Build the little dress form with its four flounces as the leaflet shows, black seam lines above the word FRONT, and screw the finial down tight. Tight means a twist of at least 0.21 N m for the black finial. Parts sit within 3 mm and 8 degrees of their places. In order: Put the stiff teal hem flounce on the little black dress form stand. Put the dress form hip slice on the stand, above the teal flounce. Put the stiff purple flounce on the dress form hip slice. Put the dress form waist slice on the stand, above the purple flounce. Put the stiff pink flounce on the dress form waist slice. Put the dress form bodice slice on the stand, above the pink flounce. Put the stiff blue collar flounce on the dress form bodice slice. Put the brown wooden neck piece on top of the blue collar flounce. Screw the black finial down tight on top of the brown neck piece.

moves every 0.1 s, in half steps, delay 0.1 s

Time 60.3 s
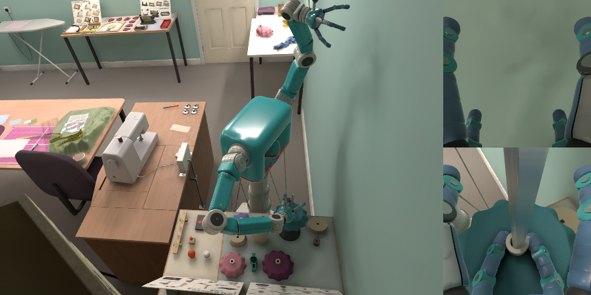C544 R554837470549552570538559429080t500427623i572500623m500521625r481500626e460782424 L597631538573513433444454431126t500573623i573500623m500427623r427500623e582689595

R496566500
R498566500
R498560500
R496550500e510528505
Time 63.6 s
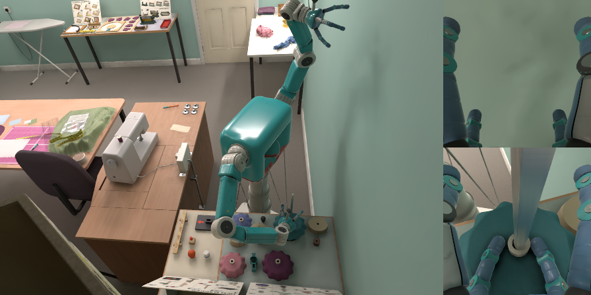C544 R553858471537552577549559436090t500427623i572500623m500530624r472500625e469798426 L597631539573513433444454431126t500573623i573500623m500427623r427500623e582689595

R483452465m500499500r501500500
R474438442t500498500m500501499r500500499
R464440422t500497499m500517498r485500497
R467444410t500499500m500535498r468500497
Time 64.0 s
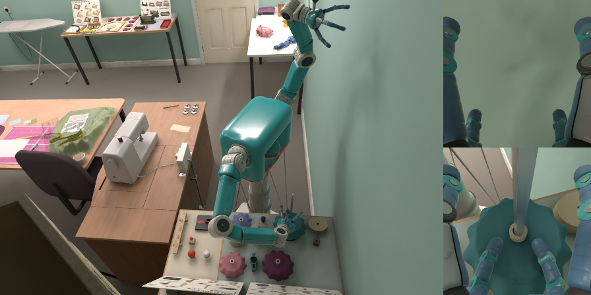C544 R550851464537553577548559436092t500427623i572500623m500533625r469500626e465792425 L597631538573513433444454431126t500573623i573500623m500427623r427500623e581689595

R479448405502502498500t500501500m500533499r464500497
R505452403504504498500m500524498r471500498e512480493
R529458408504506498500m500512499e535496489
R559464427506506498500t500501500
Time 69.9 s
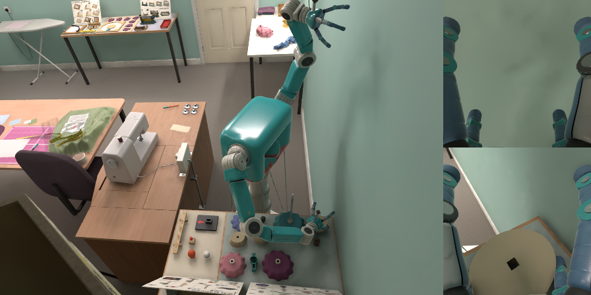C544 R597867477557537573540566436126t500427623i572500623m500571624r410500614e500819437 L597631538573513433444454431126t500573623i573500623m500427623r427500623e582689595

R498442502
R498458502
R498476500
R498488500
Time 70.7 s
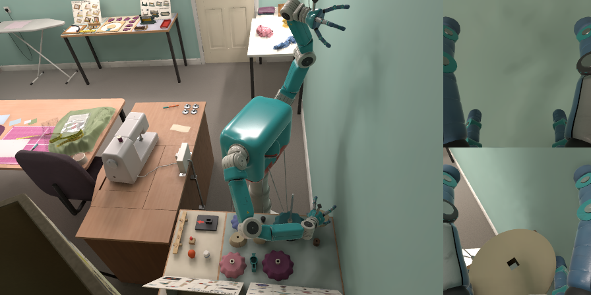C544 R597854477557537573540566436126t500427623i572500623m500571624r410500614e498812432 L597631538573513433444454431126t500573623i573500623m500427623r427500623e582689595

R492468501
R484438499
R478412500500502502500
R476400500
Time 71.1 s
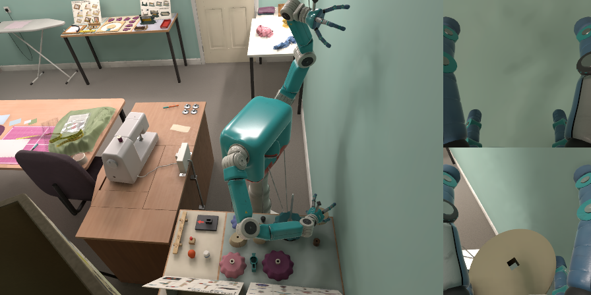C544 R595848477557537573540566436126t500427623i572500623m500571624r410500614e496808429 L597631538573513433444454431126t500573623i573500623m500427623r427500623e582689595

R474394500502502502500e472428468
R474390498502502500500e474426472
R474390496502502500500e472426476
R474390496
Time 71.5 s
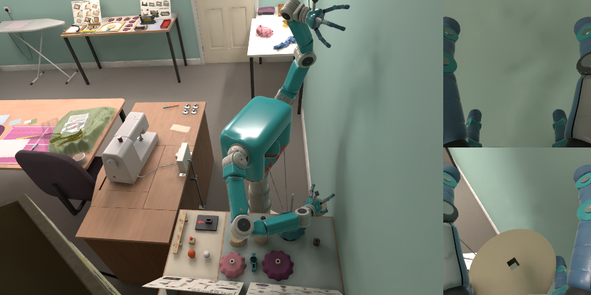C544 R589824477558537572538567436126t500427623i572500623m500571624r410500614e490793423 L597631538573513433444454431126t500573623i573500623m500427623r427500623e582689595

R474388496500502502500
R472388496
R472390496502502500500
R472394496502502500500
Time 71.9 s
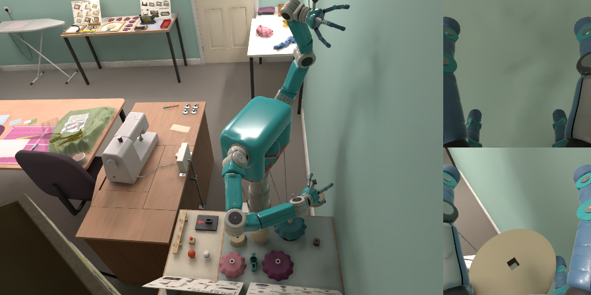C544 R584800476559538571536567435126t500427623i572500623m500571624r410500614e483777419 L597631538573513433444454431126t500573623i573500623m500427623r427500623e581689595

R464398495
R451408494500502502500
R433436493
R419464490502502500500
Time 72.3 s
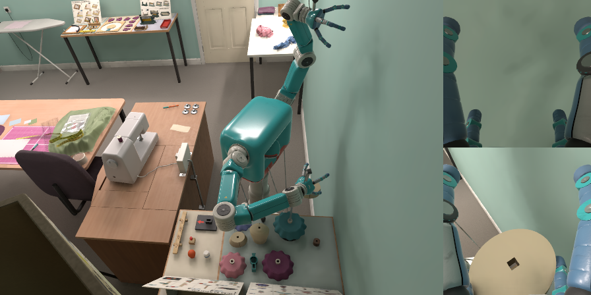C544 R575781474560538571534568435126t500427623i572500623m500571624r410500614e474765420 L597631538573513433444454431126t500573623i573500623m500427623r427500623e581689595

R415488488502502500500e408476531
R423502490e416484532
R451516494e449496522
R480522498e481510507
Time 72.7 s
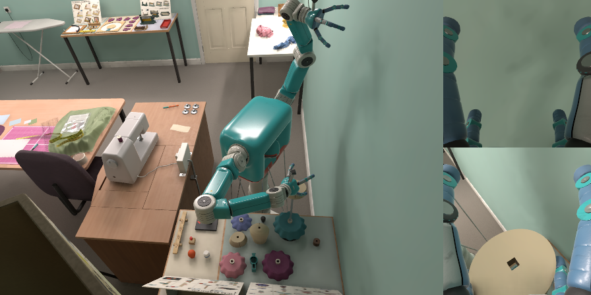C544 R558779472561538570533568435126t500427623i572500623m500571624r410500614e455759426 L597631538573513433444454431126t500573623i573500623m500427623r427500623e582689595

R496514500e498512500
R500502500e498508498
R500498500500500502500
hold
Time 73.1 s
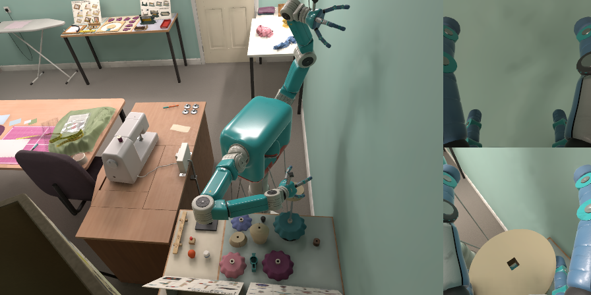C544 R557782472560537570533568435126t500427623i572500623m500571624r410500614e453760427 L597631538573513433444454431126t500573623i573500623m500427623r427500623e582689595

hold
hold
hold
R502500502500502498500
R504504502
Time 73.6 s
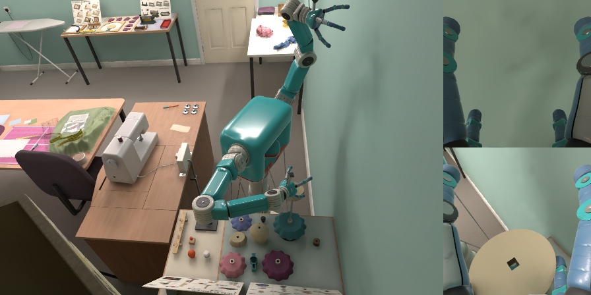C544 R557782472560538570533569435126t500427623i572500623m500571624r410500614e453761427 L597631538573513433444454431126t500573623i573500623m500427623r427500623e582688595

R502510500502502498500e500522498
R500516500e500528498
R498520500500500500500e500526498
R498518502e500522498
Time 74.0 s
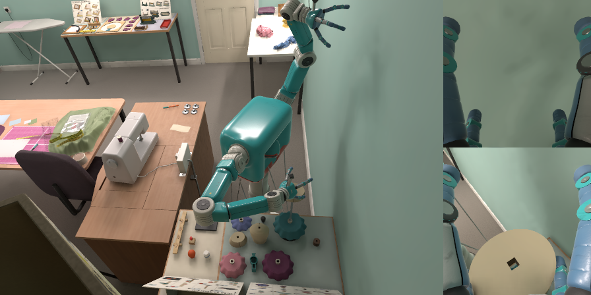C544 R558785472562536570533569435126t500427623i572500623m500571624r410500614e453765427 L597631538573513433444454431126t500573623i573500623m500427623r427500623e582689595

R500518502e500522498
R500518500e498524498
R500518500e500524500
R498518500e498520500
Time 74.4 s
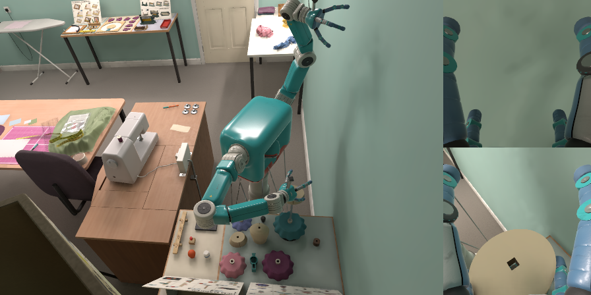C544 R558789472562537570533569435126t500427623i572500623m500571624r410500614e453770426 L597631538573513433444454431126t500573623i573500623m500427623r427500623e582689595

R500518502e500522500
R500520502e500524500
R500526500
R500534498
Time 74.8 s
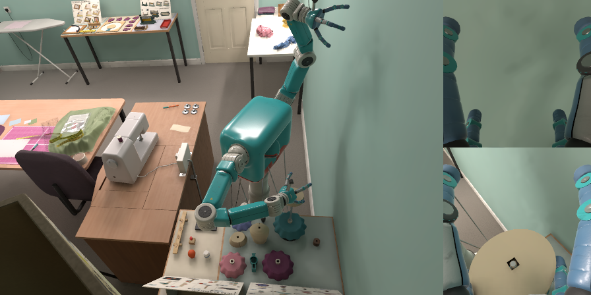C544 R558795472561537570533569435126t500427623i572500623m500571624r410500614e453775426 L597631538573513433444454431126t500573623i573500623m500427623r427500623e582689595

R500548500
R500562500
R500568502
R500570500
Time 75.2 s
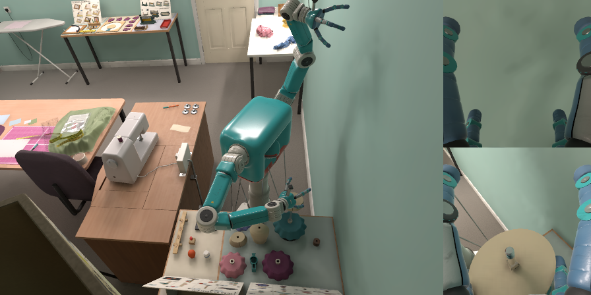C544 R558806472561537570533569435126t500427623i572500623m500571624r410500614e453782427 L597631538573513433444454431126t500573623i573500623m500427623r427500623e581689595

R500570500
R500570502
R498570502
R498570500
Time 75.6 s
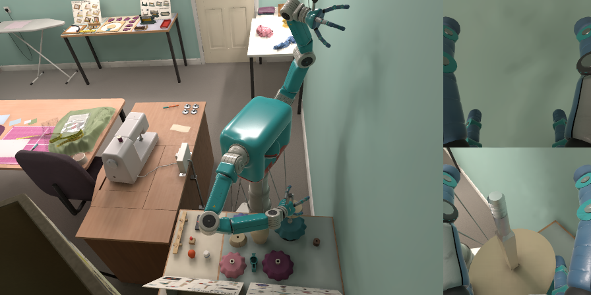C544 R558821472561537570533569435126t500427623i572500623m500571624r410500613e454792429 L597631538573513433444454431126t500573623i573500623m500427623r427500623e581689595

R500570500
R500568500
R500562500
R500552500e507528512
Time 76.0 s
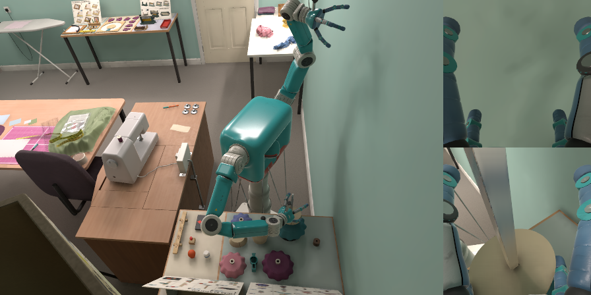C544 R558835472561537570533569435126t500427623i572500623m500571624r410500613e454802432 L597631538573513433444454431126t500573623i573500623m500427623r427500623e581689595

R498536500e505516508
R498520502
hold
R500498500
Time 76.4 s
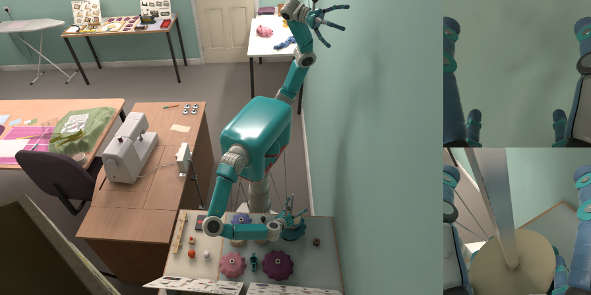C544 R558846472562537570533569435126t500427623i572500623m500571624r410500613e455807434 L597631538573513433444454431126t500573623i573500623m500427623r427500623e582689595

hold
hold
Rm500512494r491500492
Rm500514493r489500491
Rm500514493
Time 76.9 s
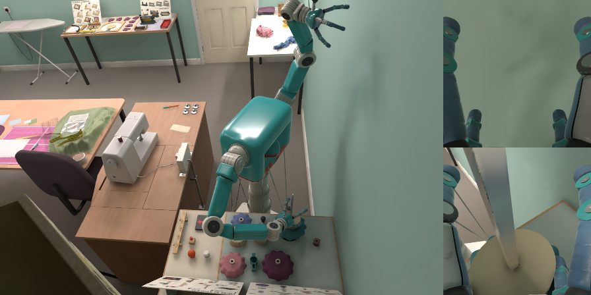C544 R558846472561537570533569435126t500427623i572500623m500574622r407500611e455807434 L597631538573513433444454431126t500573623i573500623m500427623r427500623e582689595

Rm500513492
Rm500513491r500500499
Rm500511491r502500501
Rm500509493r502500502
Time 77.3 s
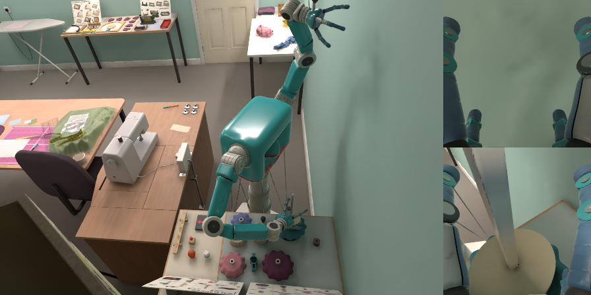C544 R558846471561537570533569435126t500427623i572500623m500591612r402500606e455807434 L597631538573513433444454431126t500573623i573500623m500427623r427500623e582689595

hold
Rm500502498
Rm500500499
hold
